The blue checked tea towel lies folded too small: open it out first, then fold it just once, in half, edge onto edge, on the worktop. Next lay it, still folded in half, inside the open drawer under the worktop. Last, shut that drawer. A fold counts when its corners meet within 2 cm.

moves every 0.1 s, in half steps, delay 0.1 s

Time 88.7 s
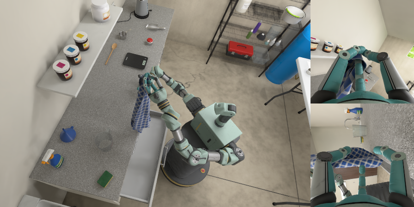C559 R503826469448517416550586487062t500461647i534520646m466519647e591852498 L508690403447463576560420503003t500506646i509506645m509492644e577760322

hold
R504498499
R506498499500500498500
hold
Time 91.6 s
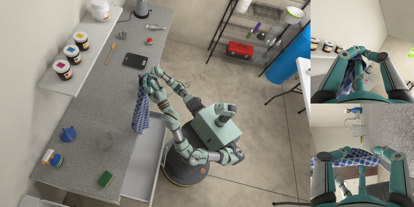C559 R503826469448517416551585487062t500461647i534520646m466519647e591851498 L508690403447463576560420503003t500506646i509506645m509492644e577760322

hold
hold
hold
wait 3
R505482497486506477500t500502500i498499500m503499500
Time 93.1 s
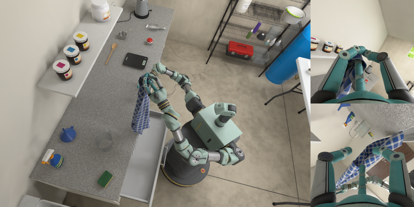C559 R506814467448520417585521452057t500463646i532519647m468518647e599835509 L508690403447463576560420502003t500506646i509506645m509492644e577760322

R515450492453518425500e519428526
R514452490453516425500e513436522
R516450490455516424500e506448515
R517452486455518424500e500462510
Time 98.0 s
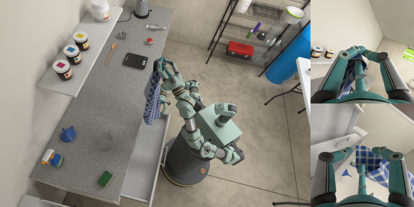C559 R539847434474524406494403477054t500465646i530517646m470517647e623842503 L524668411449460576561421500003t500506646i509506645m509492644e586743329

hold
hold
hold
L506498499
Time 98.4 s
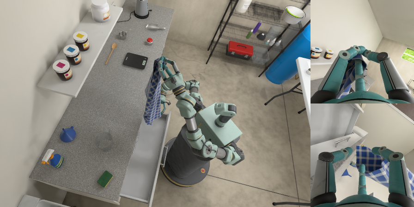C559 R539847434474524406494403477054t500465646i530517646m470517647e623842503 L525668411449459576561421499003t500506646i509506645m509492644e587742329

hold
hold
hold
hold
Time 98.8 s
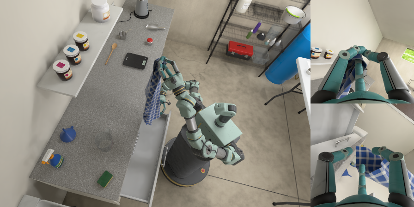C559 R539847434474524406494403477054t500465646i530517646m470517647e623842503 L525668411449459576561421499003t500506646i509506645m509492644e587742328

hold
hold
hold
hold
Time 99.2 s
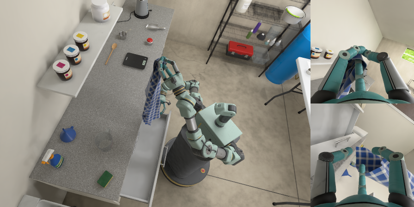C559 R539847434474524406494403477054t500465646i530517646m470517647e623842503 L525668411449459576561421499003t500506646i509506645m509492644e587742328

hold
hold
hold
hold
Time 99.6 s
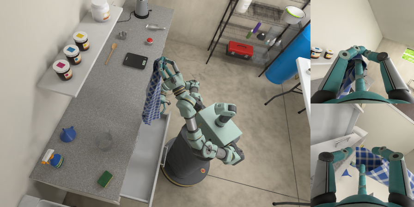C559 R539847434474524406494403477054t500465646i530517646m470517647e623842503 L525668411449459576561421499003t500506646i509506645m509492644e587742328

hold
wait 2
R483510490504488499500e453486519
R463524482508476498500
R448532469510468500500
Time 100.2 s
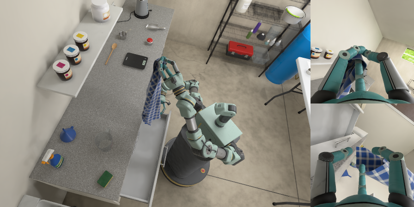C559 R538848434477525406494403476054t500465646i530517646m470517647e622842503 L525668411449459576562421499003t500506646i509506645m509492644e587742328

R446534461510468500500
R453526449508474500500
R463518441506478499500
R473504437504484499500
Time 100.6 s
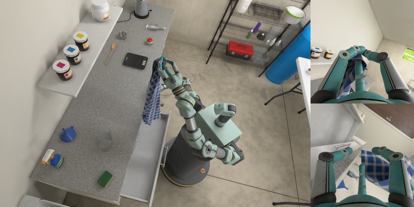C559 R529854427494530405499405470054t500465646i530517646m470517647e601839507 L524668411449459576561421499003t500506646i509506645m509492644e587742329

R479492437502490500500 L510496498500500500500
R485482446502494501500
R492476457e459498493
R497472468500498500500e470496495
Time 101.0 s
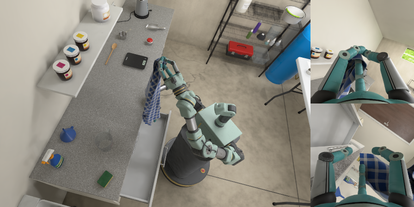C559 R526853417500531405500405469054t500465646i530517646m470517647e588838507 L525668411449459576561421499003t500506646i509506645m509492644e587741328

R500468473
R502476481
hold
R503494497
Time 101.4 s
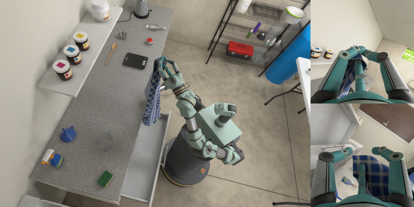C559 R525849413501531405500405469054t500465646i530517646m470517647e584837506 L525668411449459576561421499003t500506646i509506645m509492644e587741328

hold
hold
hold
hold
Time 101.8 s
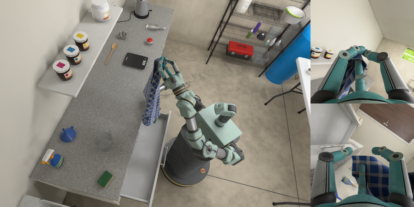C559 R525849413501531405500405469054t500465646i530517646m470517647e584837506 L525668411449459576561421499003t500506646i509506645m509492644e587741328

hold
hold
hold
hold
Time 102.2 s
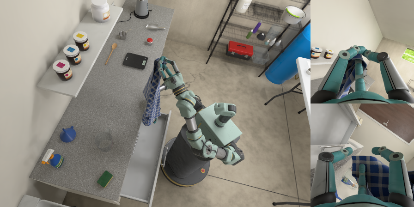C559 R525849413501531405500405469054t500465646i530517646m470517647e584837506 L525668411449459576561421499003t500506646i509506645m509492644e587741328

hold
hold
hold
hold
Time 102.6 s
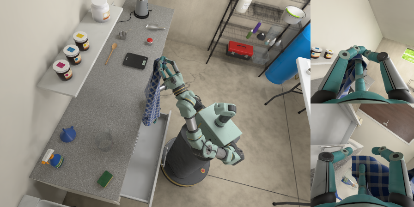C559 R525849413501531405500405469054t500465646i530517646m470517647e584837506 L525668411449459576561421499003t500506646i509506645m509492644e587741328

hold
hold
hold
hold
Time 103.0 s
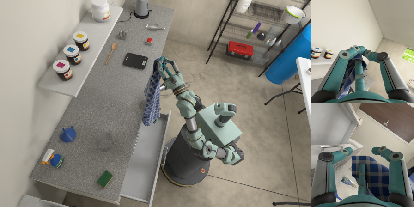C559 R525849413501531405500405469054t500465646i530517646m470517647e584837506 L525668411449459576561421499003t500506646i509506645m509492644e587741328

hold
hold
hold
hold
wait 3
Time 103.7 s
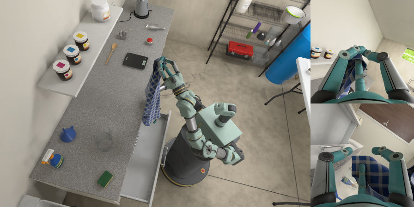C559 R525849413501531405500405469054t500465646i530517646m470517647e584837506 L525668411449459576561421499003t500506646i509506645m509492644e587741328

hold
hold
hold
hold
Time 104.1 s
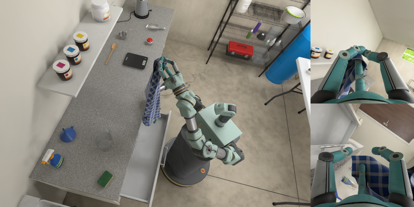C559 R525849413501531405500405469054t500465646i530517646m470517647e584837506 L525668411449459576561421499003t500506646i509506645m509492644e587741328

hold
hold
hold
hold
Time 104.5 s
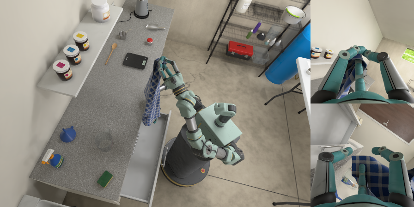C559 R525849413501531405500405469054t500465646i530517646m470517647e584837506 L525668411449459576561421499003t500506646i509506645m509492644e587741328

hold
hold
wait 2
Le504496501
Le511486495
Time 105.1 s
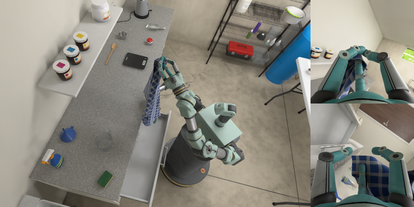C559 R525849413501531405500405469054t500465646i530517646m470517647e584837506 L525668411449459576561421499003t500506646i509506645m509492644e587741328

Le519478492
Le520476491
Le519478493
Le518482498
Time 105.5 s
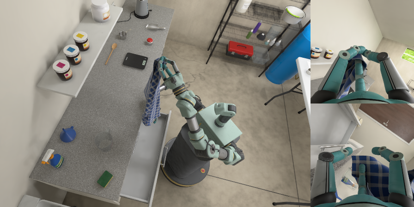C559 R525849413501531405500405469054t500465646i530517646m470517647e584837506 L525668411449459576561421499003t500506646i509506645m509492644e591737326

Le514484499
Le513486501
Le513488501
Le511488504
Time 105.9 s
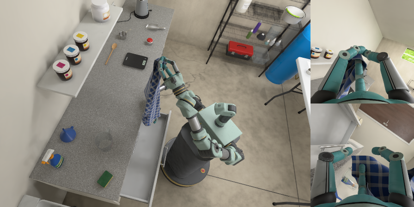C559 R525849413501531405500405469054t500465646i530517646m470517647e584837506 L525668411449459576561421499003t500506646i509506645m509492644e593735325

hold
R504498499 Le507492504
R504510501502500501500 L506496499
R507524503504500501500 L506492499
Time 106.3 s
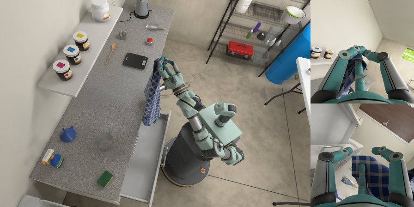C559 R525849413501531405500405469054t500465646i530517646m470517647e584837506 L525668411449459576561421499003t500506646i509506645m509492644e595733325

R505536505506500501500 L506484499
R503540503e502518491 L506476501
R496532499504498501500e499552471 L506470501
R489524490502496501500e495588446 L506468501
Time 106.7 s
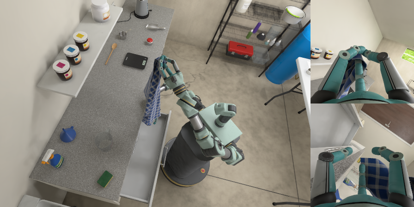C559 R525855413501533406501406467054t500465646i530517646m470517647e585838506 L525665411449460576561421499003t500506646i509506645m509492644e596732327

R486510485e486596433 L506474499502500501500
R485502481500494500500e478578440 L506482499
R489482486500492500500e469538464 Le501500514
R494464491498490499500
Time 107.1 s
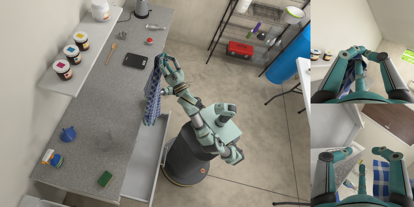C559 R523858411503534406502406466054t500465646i530517646m470517647e584852497 L525661411449459576561421498003t500506646i509506645m509492644e596731331

R499446496496488499500
R504438499494488499500
R507436503
R510440506e484474512
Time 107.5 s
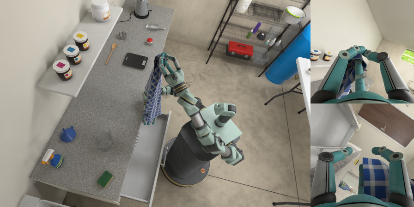C559 R522850411510532406503405469054t500465646i530517646m470517647e578850496 L525661411449459575562421498003t500506646i509506645m509492644e597730332

R512452505
R511466504
R509480502
hold
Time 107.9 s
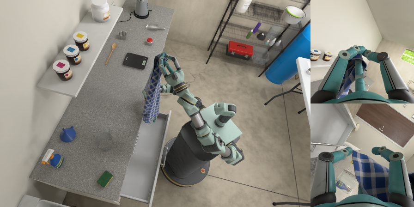C559 R524843411511531406504405469054t500465646i530517646m470517647e576847498 L525661411449459575561421498003t500506646i509506645m509492644e597730331

hold
hold
hold
hold
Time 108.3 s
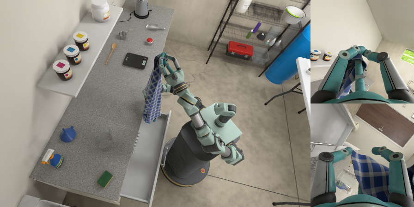C559 R524842412511531405504405469054t500465646i530517646m470517647e577846499 L525661411449459575561421498003t500506646i509506645m509492644e597730331

hold
R503496497t500505500i496498500m504498500
R503494495
R503494493t500505500i496498500m504498500
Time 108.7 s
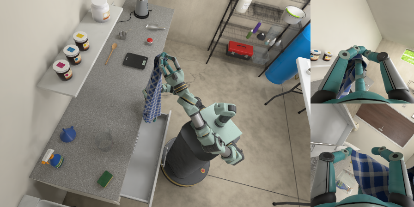C559 R524842412511531405504405469050t500467646i529517647m471516647e577846499 L525661411449459575561421498003t500506646i509506645m509492644e597730331

R503494493t500505500i496498500m504498500
R505494495t500505500i496498500m504498500
R505494495t500505500i496498500m504498500e496488507
Rt500505500i496497500m504498500
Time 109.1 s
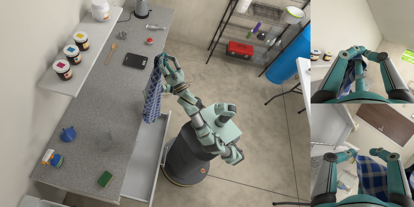C559 R524841411511531405504405469038t500474646i524514646m476514647e576846498 L525661411449459575561421498003t500506646i509506645m509492644e597730331

Rt500504500i496497500m504498500 L506498499
Rt500505500i496497500m504498500
Rt500504500i496498500m504497500
Rt500505500i496498500m504497500
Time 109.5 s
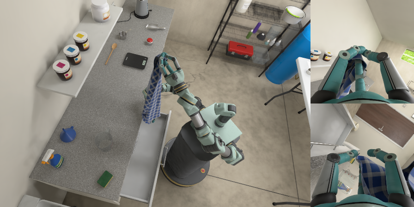C559 R524841410511531405504405469027t500480646i519511647m480511647e576845499 L525661411449459575562421498003t500506646i509506645m509492644e597730332

Rt500505500i496498500m504497500
Rt500505500i496498500m505498500
Rt500505500i496498500m505498500
Rt500505500i496497500m505497500
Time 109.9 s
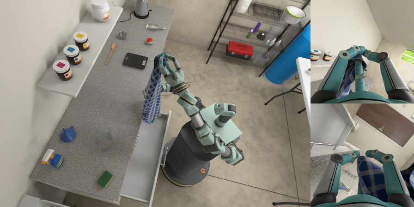C559 R524841410511531405504405469017t500485647i515509647m485509647e576844499 L525661411449459575561421498003t500506646i509506645m509492644e597730332

Rt500505500i496497500m505497500
Rt500505500i495497500m505496499
Rt500505500i495498500m506496499
Rt500505500i495498500
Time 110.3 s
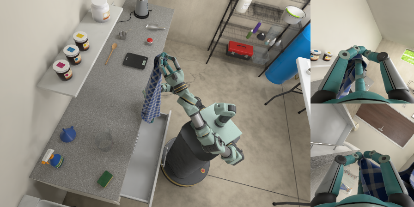C559 R524841410511531405504405469005t500491647i510506647m490506647e576844499 L525661411449459575561421498003t500506646i509506645m509492644e597730332

Rt500506499i495497499m506496499
Rt500507499i494496499m502498499
Rt500503499i493496499
Ri493497499
